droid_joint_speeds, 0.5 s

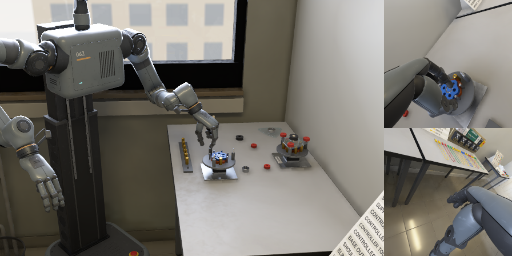R joints -10 116 -38 124 6 -14 102, 442 -405 158, 0 0 -100, 100 0 0, 96, tips 17 -13 122, 29 106 123, 6 107 125, -18 107 121. L joints -6 29 -20 125 -4 -83 52, 483 264 131, 2 0 -100, -92 -39 -1, 13, tips 17 -26 124, 25 -67 125, 6 -44 74, -13 -40 66. Torso joints 739. Base. Camera 1541 -895 883, -64 65 -40, 71 71 1

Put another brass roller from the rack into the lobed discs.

[0.01, 0.00, -0.01, 0.00, -0.01, 0.00, 0.01, 0.00, 0.000, 0.000, 0.000, 0.000, 0.000, 0.000, 0.000, 0.000, 0.000, 0.000, 0.000, 0.000, -0.57, 0.25, -0.04, 0.24, 0.12, 0.61, -0.38, 0.86, 0.000, 0.000, 0.000, 0.000, 0.000, 0.000, 0.000, 0.000, 0.000, 0.000, 0.000, 0.002, 0.000, 0.000, 0.000, 0.000]
